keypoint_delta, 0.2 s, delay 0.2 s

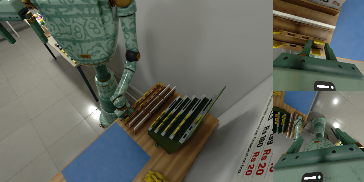R -389 244 399, 0 100 0, -100 0 3, 110. L -101 873 375, 18 97 -17, -70 0 -72, 43. Base. Camera 959, -3 82 57, 100 3 0

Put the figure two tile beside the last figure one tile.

R500500500 L500508500499500499499501499 B500500500
